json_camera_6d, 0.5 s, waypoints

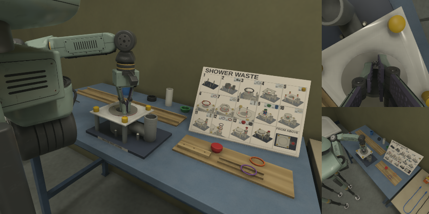R -135 5 722, -7 93 37, -86 13 -49, 7. Base. Camera 1252, 7 -93 -37
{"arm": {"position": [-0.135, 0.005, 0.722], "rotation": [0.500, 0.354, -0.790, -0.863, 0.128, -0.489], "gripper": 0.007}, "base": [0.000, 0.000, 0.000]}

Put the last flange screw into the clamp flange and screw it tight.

{"arm": {"position": [-0.126, 0.005, 0.722], "rotation": [-0.635, 0.247, -0.732, -0.769, -0.291, 0.569], "gripper": 0.000}, "base": [0.000, 0.000, 0.000]}
